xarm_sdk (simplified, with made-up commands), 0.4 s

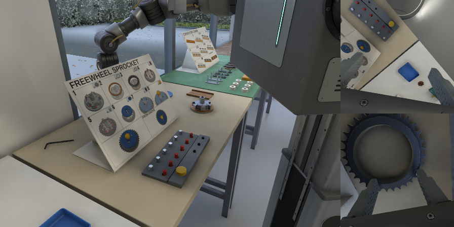R 548 -470 915, 0 0 -100, 81 -59 0, 64. L 317 16 1345, 0 0 -100, 0 100 0, 110. Base. Camera 368 496 1358, -7 -89 -45, -100 8 0
right.set_servo_cartesian([547.9, -469.6, 915.5, -179.9, 0.0, 54.0])
right.set_gripper_position(492)
left.set_servo_cartesian([316.9, 16.4, 1345.1, 180.0, 0.0, -180.0])
left.set_gripper_position(850)
base.move(0.0, 0.0, 0.0)

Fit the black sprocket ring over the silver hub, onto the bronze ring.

right.set_servo_cartesian([559.4, -437.1, 908.9, -180.3, -0.2, 54.0])
left.set_servo_cartesian([316.4, 16.9, 1345.2, 180.0, 0.0, -180.0])
